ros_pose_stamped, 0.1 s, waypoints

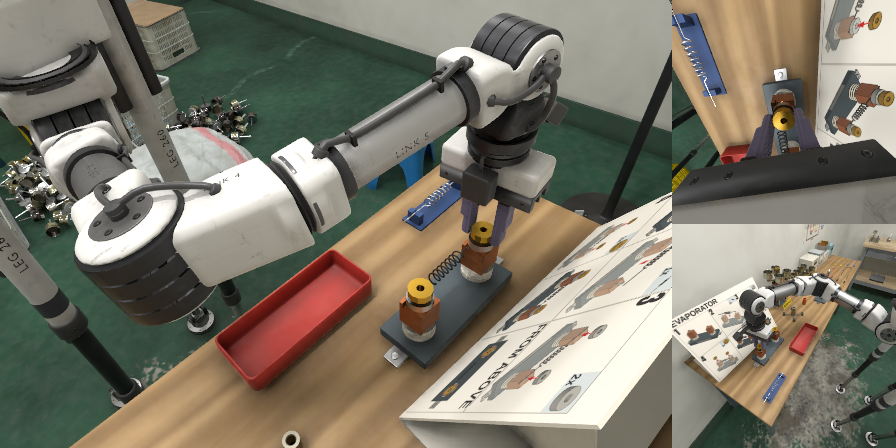R 741 212 103, 0 0 -100, 100 -8 0, 29. Camera 870 -199 527, -48 53 -70, 80 60 -10
pose: {position: {x: 0.7405, y: 0.2124, z: 0.1028}, orientation: {x: -0.736, y: -0.677, z: -0.001, w: 0.002}}
gripper: {position: 0.0288}

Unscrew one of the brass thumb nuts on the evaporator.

pose: {position: {x: 0.7418, y: 0.2133, z: 0.1031}, orientation: {x: -0.544, y: -0.839, z: -0.004, w: 0.001}}
gripper: {position: 0.0176}
